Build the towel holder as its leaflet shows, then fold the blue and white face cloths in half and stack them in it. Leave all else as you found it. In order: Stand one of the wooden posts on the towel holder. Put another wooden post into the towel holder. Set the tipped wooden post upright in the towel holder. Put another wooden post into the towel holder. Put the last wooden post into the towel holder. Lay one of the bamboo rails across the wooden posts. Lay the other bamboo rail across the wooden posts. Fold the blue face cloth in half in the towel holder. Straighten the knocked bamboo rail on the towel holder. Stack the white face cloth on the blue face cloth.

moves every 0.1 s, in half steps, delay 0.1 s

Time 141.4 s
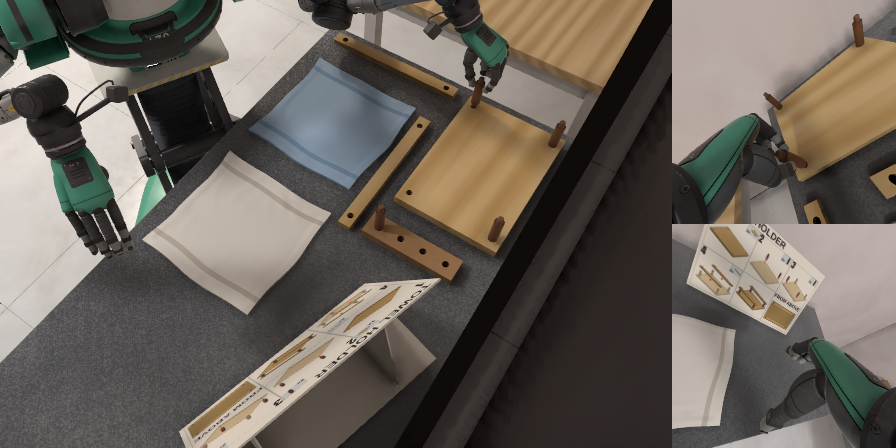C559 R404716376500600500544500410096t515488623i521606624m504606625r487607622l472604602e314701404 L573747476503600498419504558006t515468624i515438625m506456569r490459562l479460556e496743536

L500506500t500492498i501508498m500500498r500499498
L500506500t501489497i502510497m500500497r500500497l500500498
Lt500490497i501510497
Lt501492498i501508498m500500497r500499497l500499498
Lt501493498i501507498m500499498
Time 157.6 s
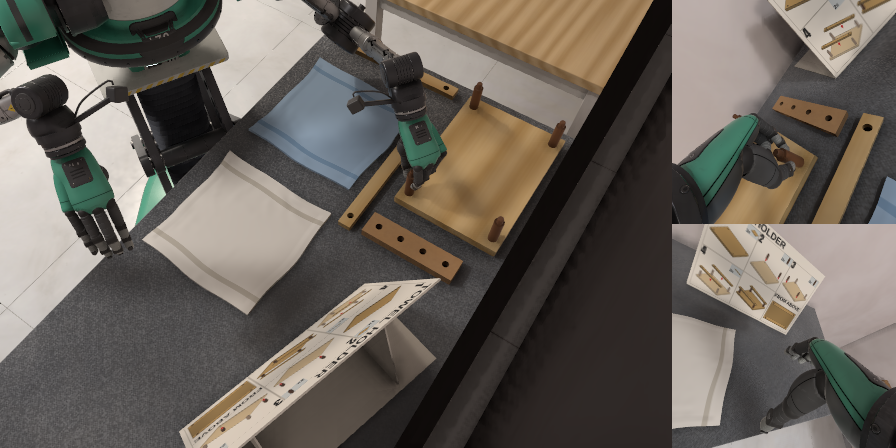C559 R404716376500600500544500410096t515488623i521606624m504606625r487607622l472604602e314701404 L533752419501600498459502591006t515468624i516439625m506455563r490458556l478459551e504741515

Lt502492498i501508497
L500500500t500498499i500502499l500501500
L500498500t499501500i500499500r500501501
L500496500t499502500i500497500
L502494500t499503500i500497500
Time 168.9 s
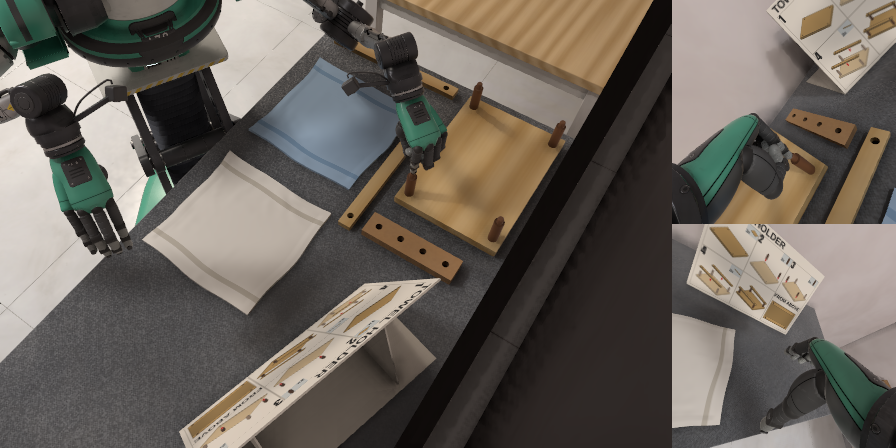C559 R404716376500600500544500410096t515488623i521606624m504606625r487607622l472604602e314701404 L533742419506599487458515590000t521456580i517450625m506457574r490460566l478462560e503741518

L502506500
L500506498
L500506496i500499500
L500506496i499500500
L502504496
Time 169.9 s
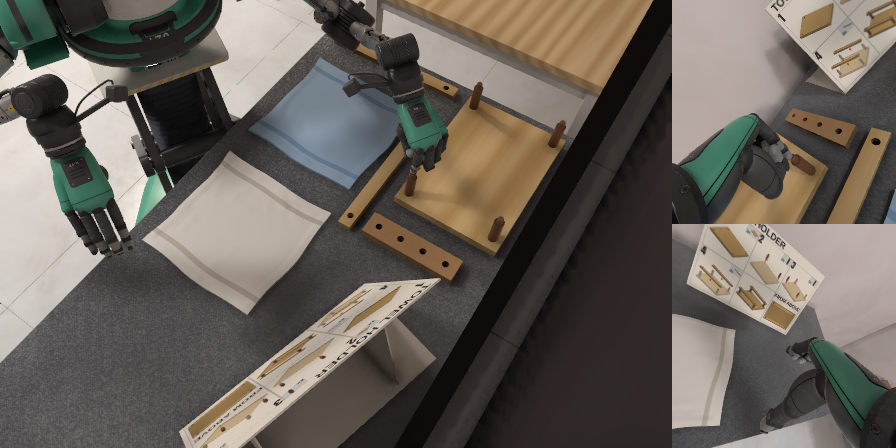C559 R404716376500600500544500410096t515488623i521606624m504606625r487607622l472604602e314701404 L534742419506599488458514590000t521456580i517452624m506457574r490460566l478462560e504740517

hold
Li500502500
Li500503499
Li500504499
L500504502i500501500
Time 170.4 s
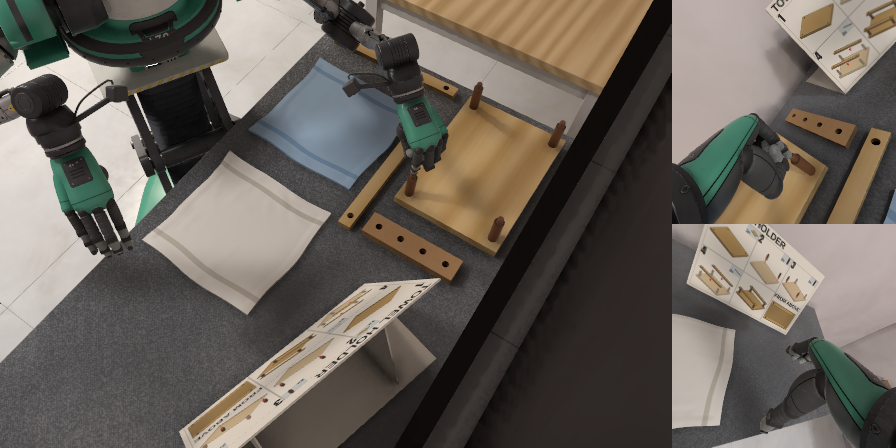C559 R404716376500600500544500410096t515488623i521606624m504606625r487607622l472604602e314701404 L534742419506599488458514590000t521456580i517452624m506457574r490460566l478462560e504740517

L498502504
L498500506i500501500
L500496504i500501500
L500490502
L500486502i500499500
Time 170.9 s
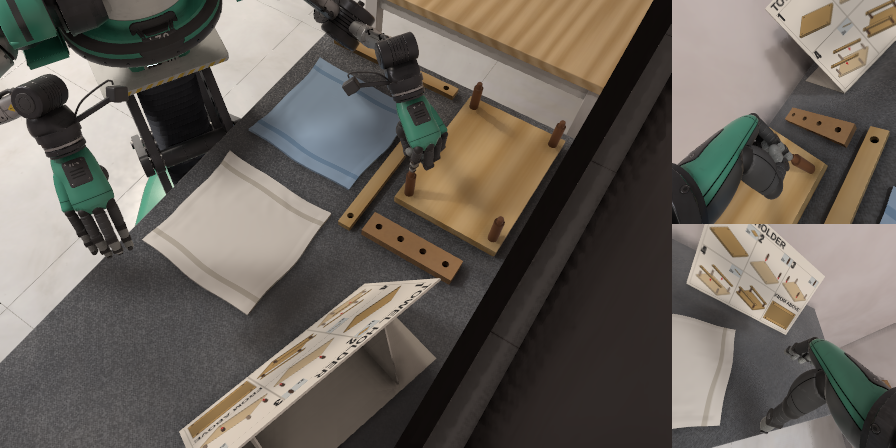C559 R404716376500600500544500410096t515488623i521606624m504606625r487607622l472604602e314701404 L534741419506599488458513590000t521456580i517453624m506457574r490460566l478462560e504740517

L494482506
L491480513500498500500
L485486521502490502500
L484494527504482504500i500498501
L482500529506474506500
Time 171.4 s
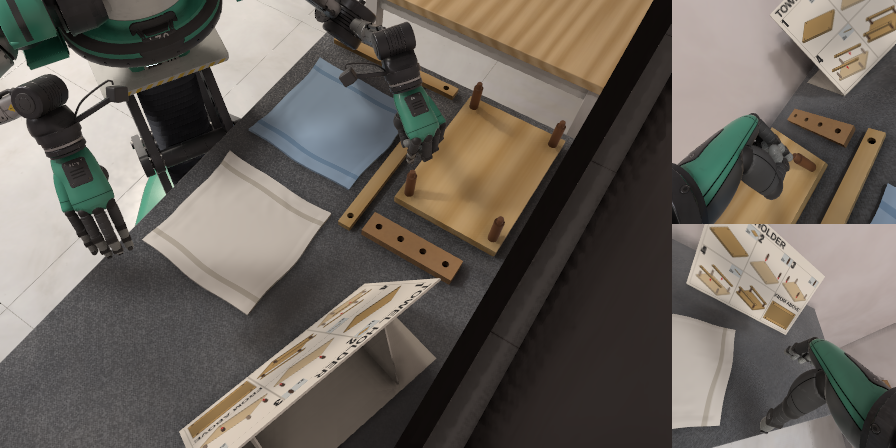C559 R404716376500600500544500410096t515488623i521606624m504606625r487607622l472604602e314701404 L531738423506599489454512588000t521456580i518455624m506457574r490460566l478462560e504740519

L482504529506470506500e490512501
L480504529506468506500e490512499
L480506531508468505500e492508499
L482504531508470505500
L482506529508472505500
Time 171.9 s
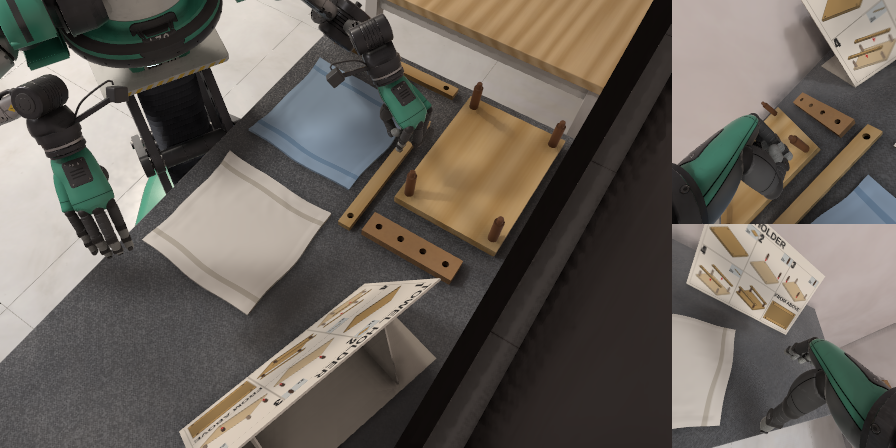C559 R404716376500600500544500410096t515488623i521606624m504606625r487607622l472604602e314701404 L526739431503600495432505573000t521456580i518453624m506457574r490460566l478462560e501742519

L486506523506476504500
L487504519504480504500
L491502513504486504500
L495502508504490502500
hold
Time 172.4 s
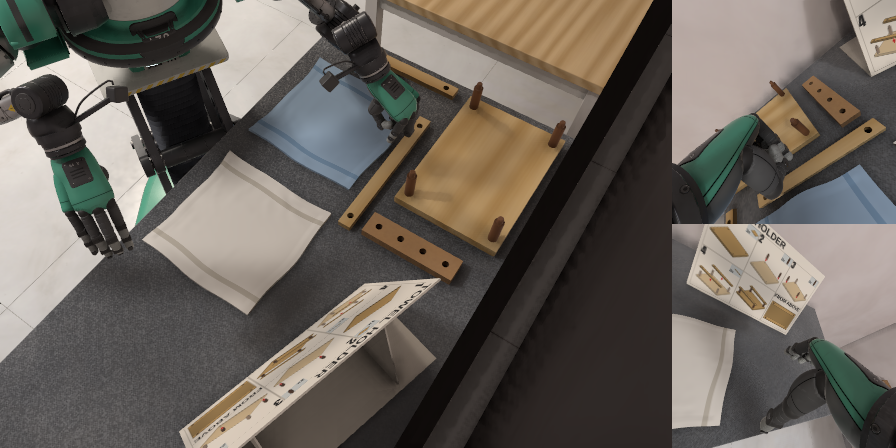C559 R404716376500600500544500410096t515488623i521606624m504606625r487607622l472604602e314701404 L523740436500600500419500559000t521456580i518452624m506457574r490460566l478462560e500743518

L498500504
L500500502
hold
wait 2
Lt500500502i499497501m500500501
Lt499502518i499482504m499499512
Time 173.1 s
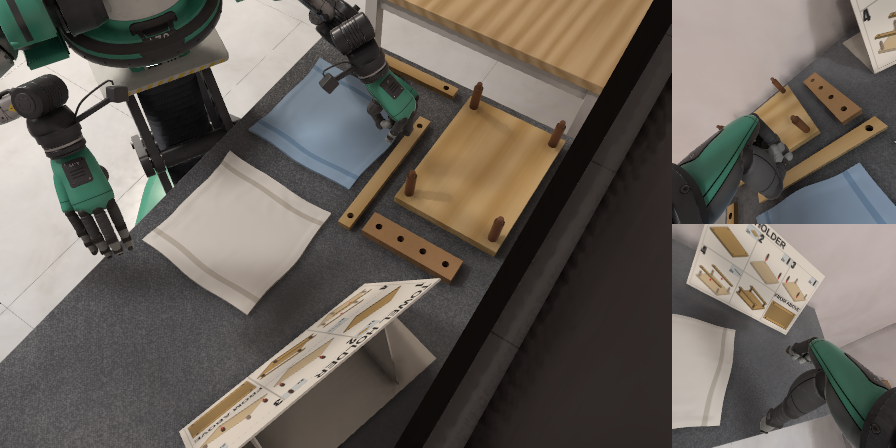C559 R404716376500600500544500410096t515488623i521606624m504606625r487607622l472604602e314701404 L523740437500600500419499558000t521456580i518452624m506457574r490460566l478462560e501743518

Lt497519538i501462504m498486535
Lt495542541i504453501m499463547l500499500
Lt495552526i506461498m501442538
Li506473495m502450517l501499500
Lt499519498m502470502l501500500
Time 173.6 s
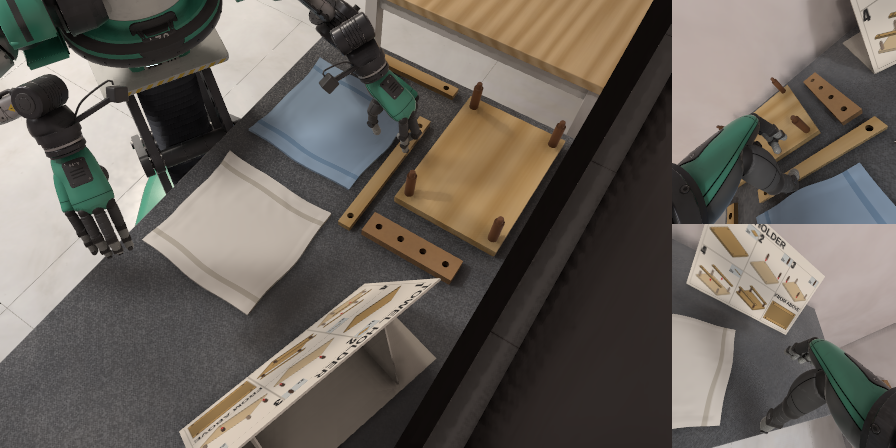C559 R404716376500600500544500410096t515488623i521606624m504606625r487607622l472604602e314701404 L523740437500600500419500558076t515500626i521403627m505413626r490460566l478461560e501743518

Lt500507498
Lt500504499m500496500
hold
hold
L500510500t500490501i500505501m500507500
L500520500t500488501i500511501m500512499
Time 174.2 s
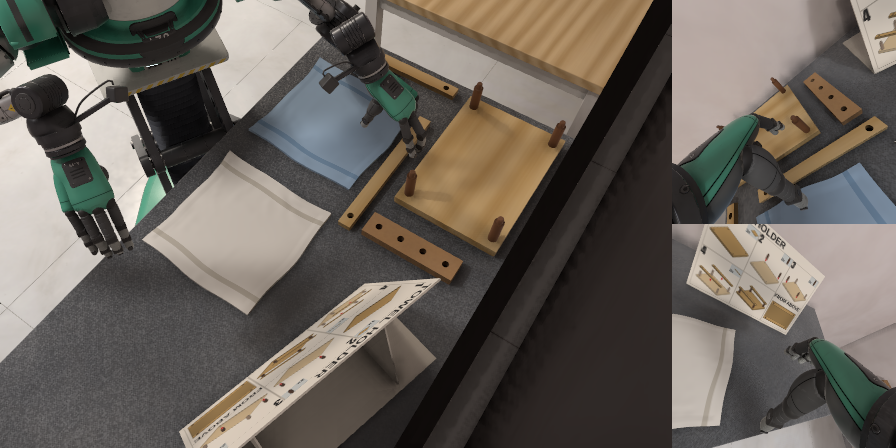C559 R404716376500600500544500410096t515488623i521606624m504606625r487607622l472604602e314701404 L523740437500600500419500558096t515512623i524394624m506393626r490460566l479461560e500743519

L500530500t500487501i500512501m500511500
L500536498500498500500t500490501i500512500m500512500
L500542498i500512500m500513501
L500542498i500511500m500512500
L502542498t500499498i500512500m500512500
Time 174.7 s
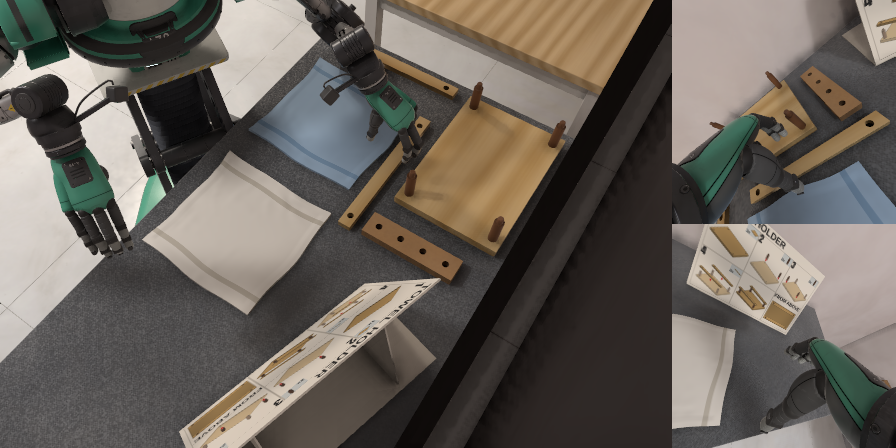C559 R404716376500600500544500410096t515488623i521606624m504606625r487607622l472604602e314701404 L523749436500600501418499558067t515495626i524413625m506413626r490460566l479461560e497746523

L504542500t500494499i500510500m500510500
L504540498t500491500i500505500m500505500
L502532498t500490500i500504500m500504500
L502524498t500500499i500501500m500501500
L502518498t500497499i500505499m500505499l500500499
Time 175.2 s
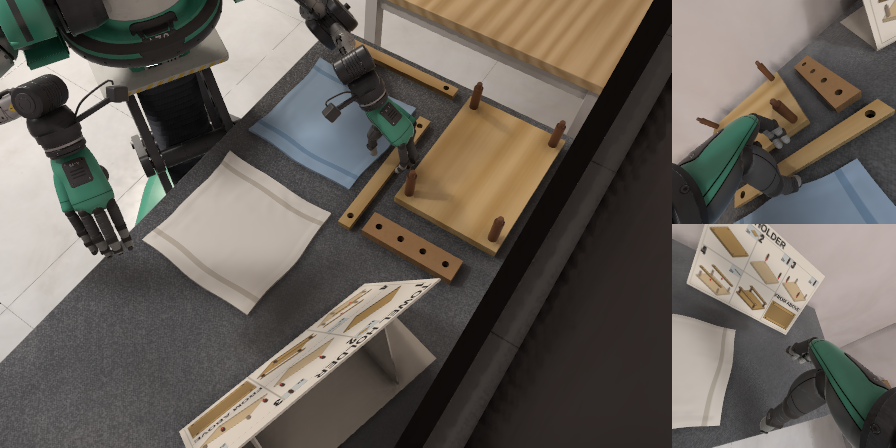C559 R404716376500600500544500410096t515488623i521606624m504606625r487607622l472604602e314701404 L523759436500600501418499558047t515487625i524424626m506424626r490460566l479461560e494747526

L500510498t500499500i500501500m500501500l501500500
Lt500494500l500500501
L500500500t500495500l500500501
Lt500493499i500502499m500502499l500500499
Lt500498500i500499500m500499500l500500499
